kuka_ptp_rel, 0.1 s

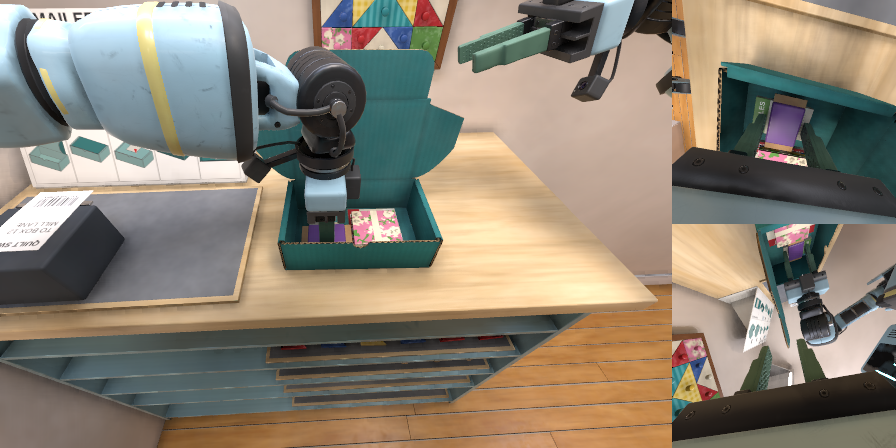R joints 130 49 -71 74 149 -76 123, 595 -194 1093, 0 95 -32, -100 2 5, 36. L joints 145 9 -105 87 -69 81 -18, 515 -4 874, 0 1 -100, 100 -2 0, 49. Torso joints 279. Base. Head -3 46. Camera 233 -4 1180, 70 -4 -72, -5 -100 0

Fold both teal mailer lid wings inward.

L: PTP_REL {A1 0.33, A2 0.15, A3 0.27, A4 0.07, A5 0.26, A6 0.36, A7 -0.03}
